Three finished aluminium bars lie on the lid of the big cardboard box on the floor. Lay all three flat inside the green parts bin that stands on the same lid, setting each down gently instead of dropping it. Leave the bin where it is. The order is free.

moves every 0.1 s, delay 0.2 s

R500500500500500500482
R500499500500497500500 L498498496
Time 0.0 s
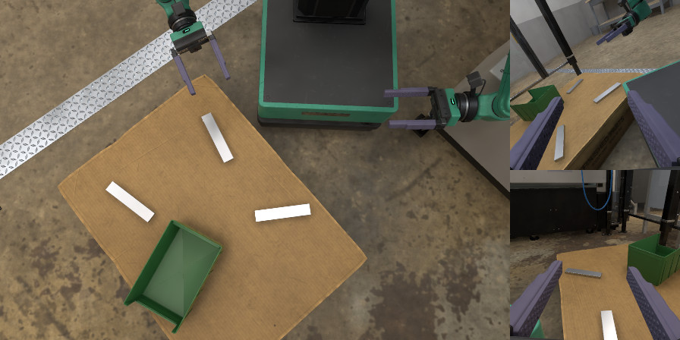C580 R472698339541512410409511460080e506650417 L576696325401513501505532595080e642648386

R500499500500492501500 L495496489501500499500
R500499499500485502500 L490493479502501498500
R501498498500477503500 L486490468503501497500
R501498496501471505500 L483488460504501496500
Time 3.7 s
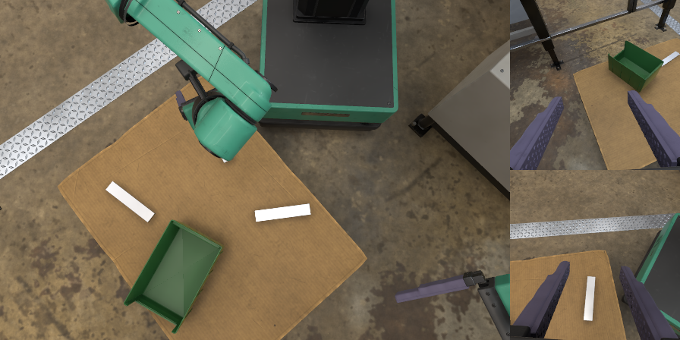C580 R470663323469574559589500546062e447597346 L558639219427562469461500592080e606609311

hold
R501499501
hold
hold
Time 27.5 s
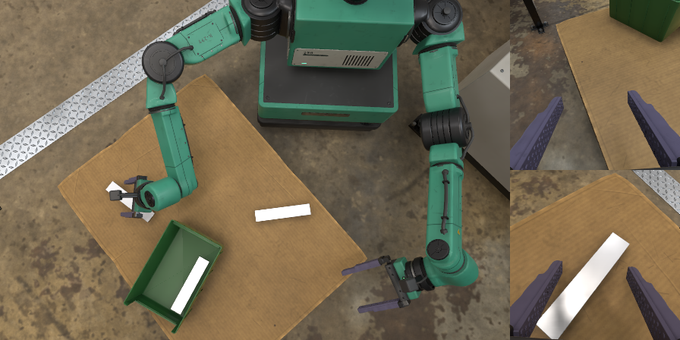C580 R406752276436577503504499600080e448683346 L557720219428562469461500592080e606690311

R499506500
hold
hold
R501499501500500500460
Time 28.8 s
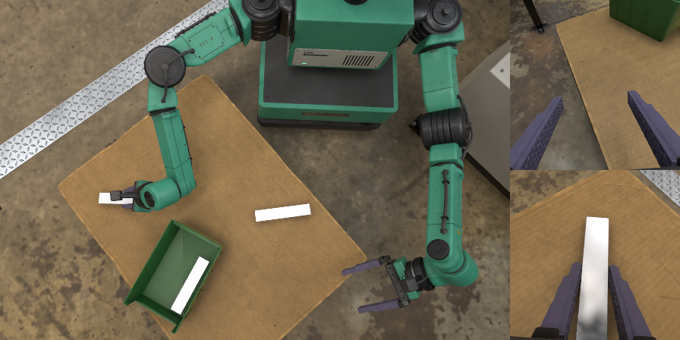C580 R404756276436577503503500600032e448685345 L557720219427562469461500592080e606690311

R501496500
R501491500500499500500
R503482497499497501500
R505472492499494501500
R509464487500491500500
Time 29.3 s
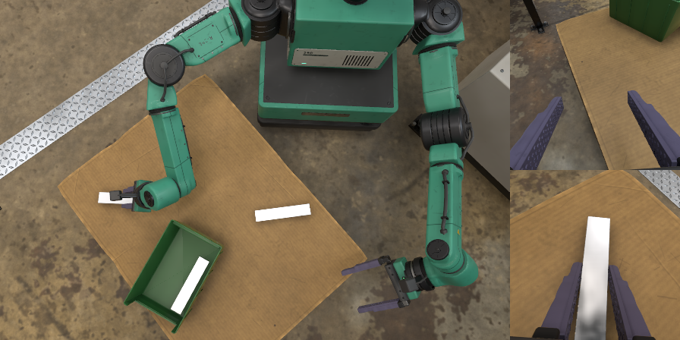C580 R405754276436577502502499600032e448684345 L557720219427562469461500592080e606690311

R512461483500488500500
R513464481500486500500
R513467481500485500500
R511472483500487500500
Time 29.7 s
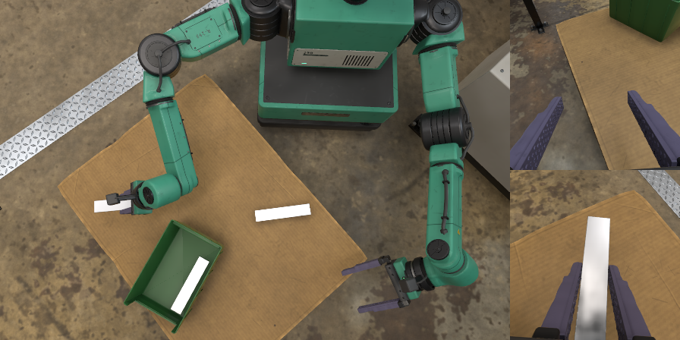C580 R409739270436577491487500599032e446681348 L557720219427562469461500592080e606690311

R508479488500491500500
R505488493500495501500
R503494497
hold
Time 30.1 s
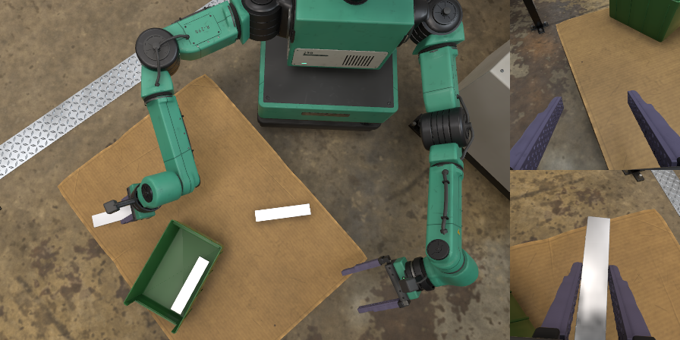C580 R413729264439577481471500596032e446678349 L557720219427562469461500592080e606690311

hold
hold
R503493497500497500500
R506487493500494500500
R511480485499489500500
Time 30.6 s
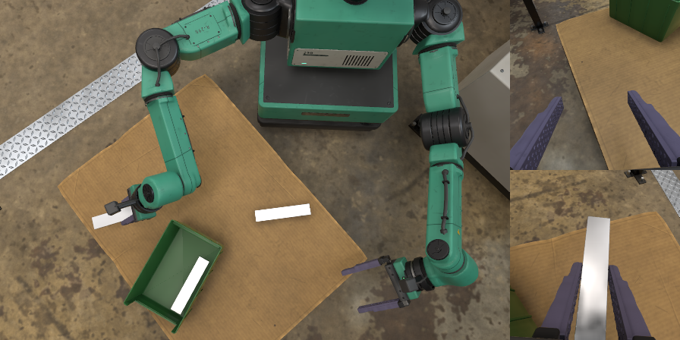C580 R413729263438576481470500595032e446678349 L557720219427562469461500592080e606690311

R517476478499485500500
R522480471500483500500
R525487466500482500500
R527494464499481500500
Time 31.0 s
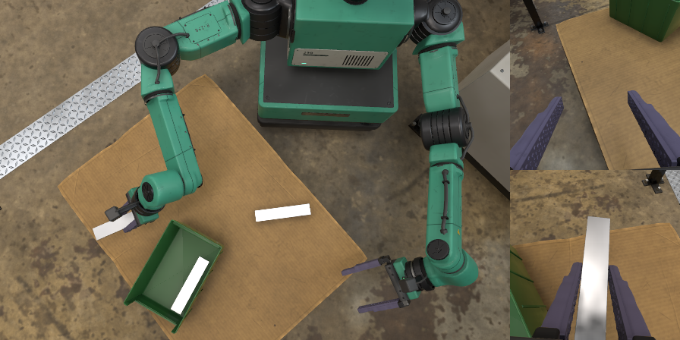C580 R418722257442577471456500590032e446676348 L557720219427562469461500592080e606690311

R528496463499480500500
R529498462499481500500
R529498462499481500500e516498479
R527498463499482500500e518497480
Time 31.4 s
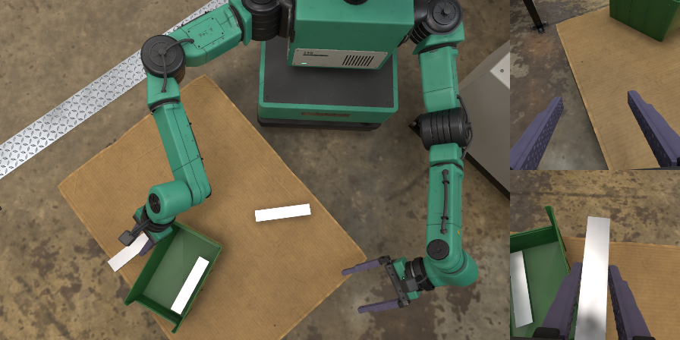C580 R429719242453577457433500574032e451675342 L557720219428562469461500592080e606690311

R525498466499483500500
R519498475499487500500
R513498484499492500500
R506498492499496500500
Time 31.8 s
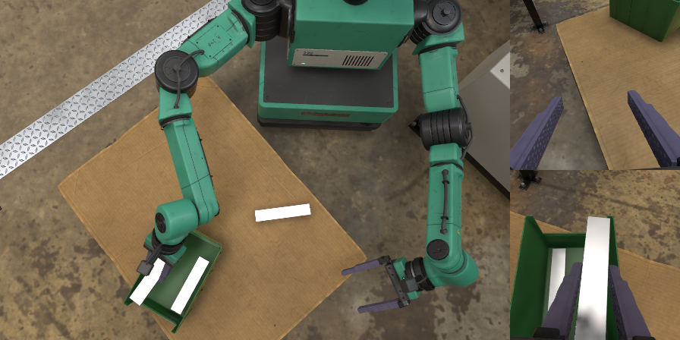C580 R441719226466577446415500553032e458674333 L557720219428562469461500592080e606690311

hold
hold
hold
hold
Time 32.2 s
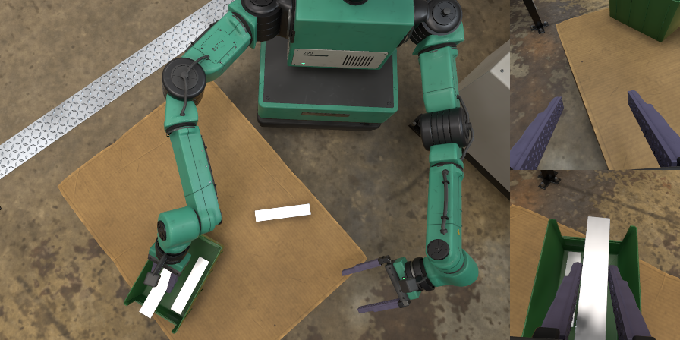C580 R444719221471577443412501547032e461675330 L557720219427562469461500592080e606690311

hold
R500498501
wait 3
R500504501
R500512502501500500500
R500524502
R500532501501500500500
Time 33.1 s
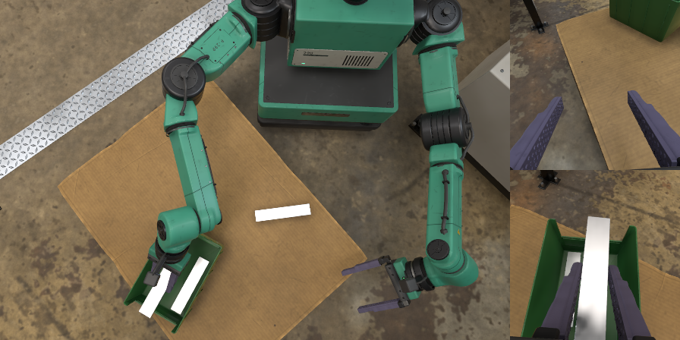C580 R444719221470576443412501547032e461675330 L557720219427562469461500592080e606690311

R500537501
R500536500501499500500
R499535500
R499533500501500500500
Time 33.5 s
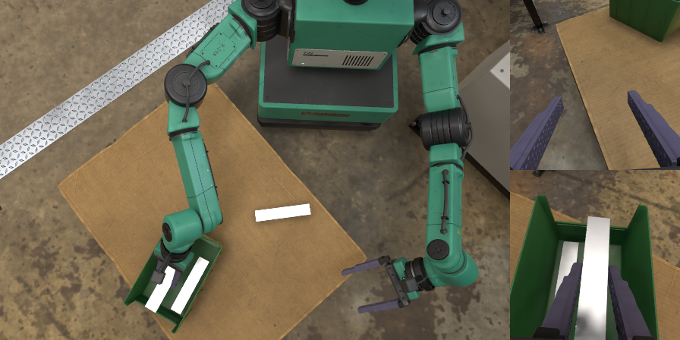C580 R444733221470578444412500547032e461680329 L557720219427562469461500592080e606690311

R500529500e509511493
R500524500
R502515499
R504509499
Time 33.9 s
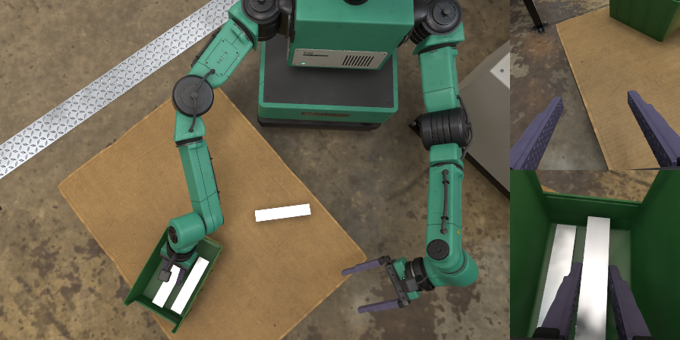C580 R443749221471579446411499546032e464686327 L557720219428562469461500592080e606690311

R507503497
R508501497
R507500497
R506500498
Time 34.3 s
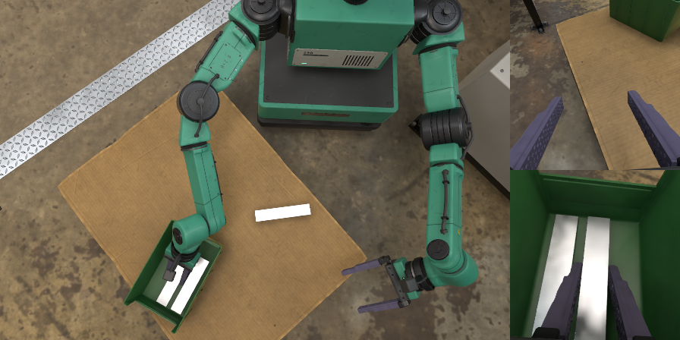C580 R445754220471579445411499546032e467689325 L557720219428562469461500592080e606690311

hold
R502501501
hold
hold
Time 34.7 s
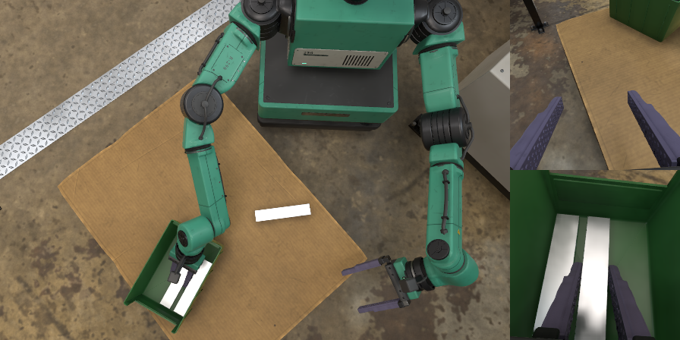C580 R447754219471578445412499547032e468690324 L557720219427562469461500592080e606690311

hold
R501499500
R502498500
hold
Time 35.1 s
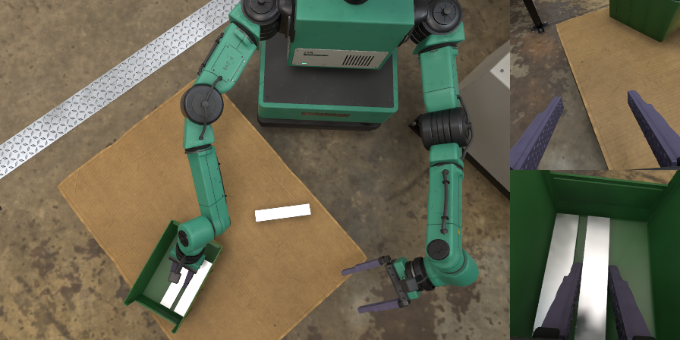C580 R447755219470578445412499547032e468690324 L557720219427562469461500592080e606690311

R501499501501500499514
R500499501500500499504
R500499501500500500500
R501495501
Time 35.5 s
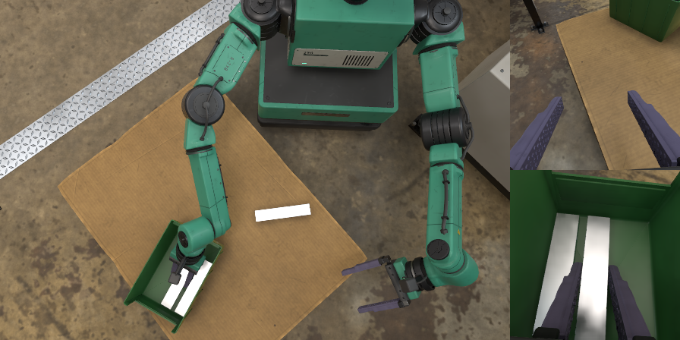C580 R447755219471579446411500547032e469690324 L558720219427562469461500592080e606690311

R500490501
R499479501
R499468501
R498455501
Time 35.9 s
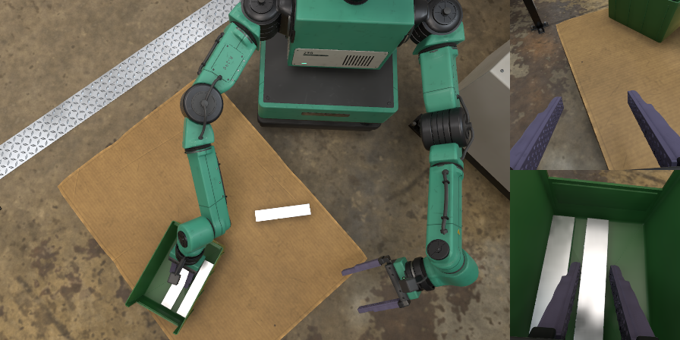C580 R447752219471579446411500546036e468689324 L557720219427562469461500592080e606690311

R498446501
R500443502500501500500e498475503
R506446505500502500500
R517459512499506501500
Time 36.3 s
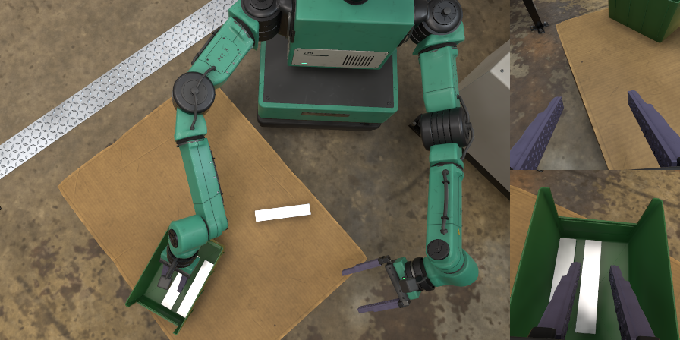C580 R447732219471579445411500547036e465681326 L557720219427562469461500592080e606690311

R529474520499511501526
R541489527498515501500
R549499532498517502500
R552505534498518503500e509493495
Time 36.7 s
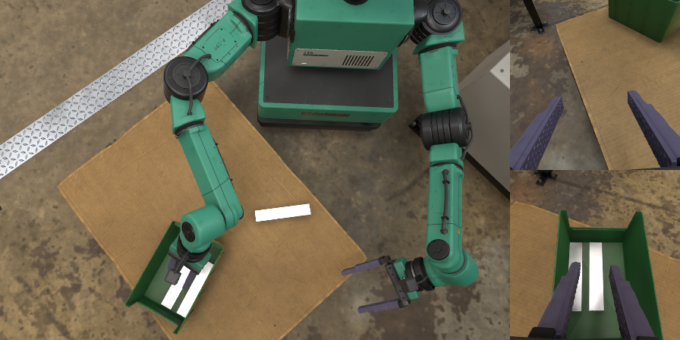C580 R456717225464577448417500556043e462673329 L558720219427562469461500592080e606690311

R552508534498518503500
R551513534499519502500
R549519533499519502500
R548524532499519503500
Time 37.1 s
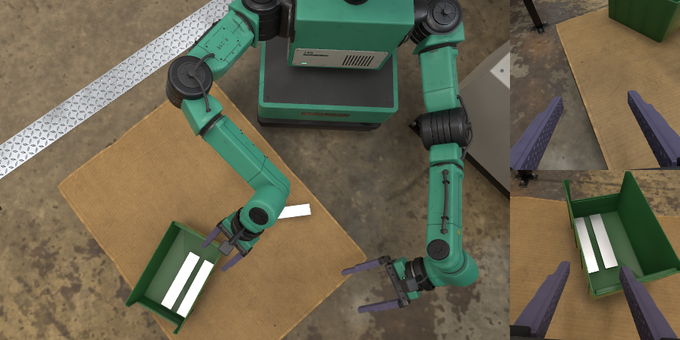C580 R475719238451574454432500573062e465670328 L557720219427562469461500592080e606690311

R548528532499518503500
R548530532499518503500e545513480
R548530531499518503500e554505483
R545527530500518503500e557502488
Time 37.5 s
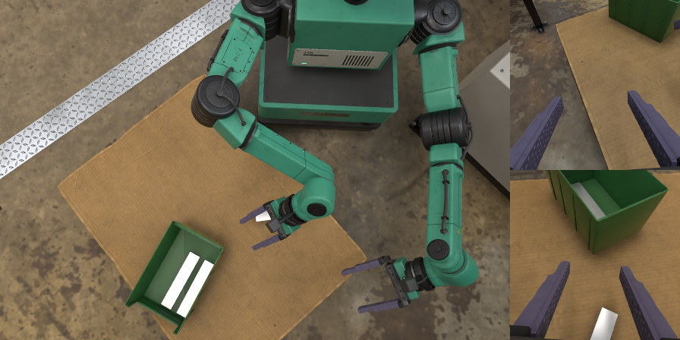C580 R498730253436571470457500590062e478673320 L558720219427562469461500592080e606690311

R541524528500516503500e554504494
R532519522500512502500e541509498
R521512514499508501500
R510505507500504500500
